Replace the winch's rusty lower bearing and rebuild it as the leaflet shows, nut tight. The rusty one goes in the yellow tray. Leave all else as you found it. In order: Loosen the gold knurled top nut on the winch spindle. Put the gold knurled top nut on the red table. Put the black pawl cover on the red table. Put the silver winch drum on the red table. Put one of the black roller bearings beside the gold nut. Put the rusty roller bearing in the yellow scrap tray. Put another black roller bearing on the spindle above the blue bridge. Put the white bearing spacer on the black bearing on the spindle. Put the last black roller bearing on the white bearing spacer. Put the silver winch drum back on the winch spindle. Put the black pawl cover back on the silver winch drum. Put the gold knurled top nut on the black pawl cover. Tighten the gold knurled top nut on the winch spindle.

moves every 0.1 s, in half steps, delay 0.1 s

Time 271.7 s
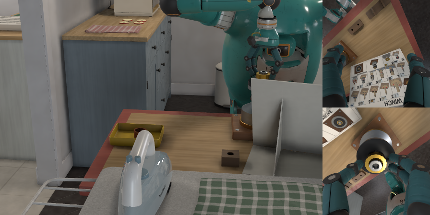C520 R582598597500600500426500567052t500465645i512533646m488534646e510545618 L658574582500600500569500428126t500575645i512426647m488426647e717537622

hold
hold
Rt500504500i500496500m500496500
Rt500505500i500495500
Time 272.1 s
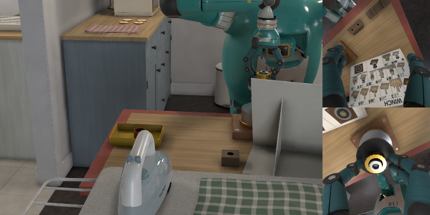C520 R582598597500600500417500556052t500465645i512533646m488533646e510546618 L658574582500600500569500428126t500575645i512426647m488426647e717537622

Rt500505500m500495500
Rt500505500i500495500m500495500
Rt500505500i500495500m500495500
Rt500499500i500495500m500496500
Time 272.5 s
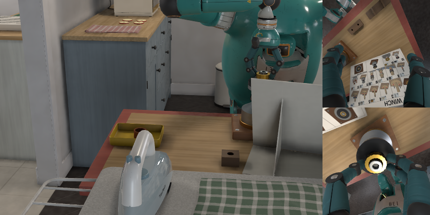C520 R582598597500600500418500557041t500470646i512527646m488528646e510546618 L658574582500600500569500428126t500575645i512426647m488426647e717537622

Rt500499500i500495500m500496500
Rt500501500i500499500m500500501
Rt500514497i500493498m500493498
Rt500525492i500486495m500485495
